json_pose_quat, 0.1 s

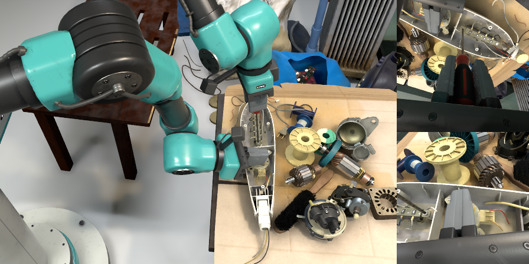R 734 34 59, 96 14 -24, 15 -99 2, 0. L 714 94 185, 15 -1 -99, -19 98 -4, 21. Camera 579 -504 807, 1 64 -77, 100 -2 0
{"right": {"position": [0.734, 0.034, 0.059], "rotation": [0.037, -0.785, -0.064, -0.614], "gripper": 0.000}, "left": {"position": [0.714, 0.094, 0.185], "rotation": [0.076, -0.096, 0.992, -0.014], "gripper": 0.021}}

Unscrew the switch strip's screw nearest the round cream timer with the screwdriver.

{"right": {"position": [0.732, 0.034, 0.050], "rotation": [0.037, -0.790, -0.064, -0.608]}, "left": {"position": [0.714, 0.094, 0.182], "rotation": [0.073, -0.315, 0.946, -0.032], "gripper": 0.000}}
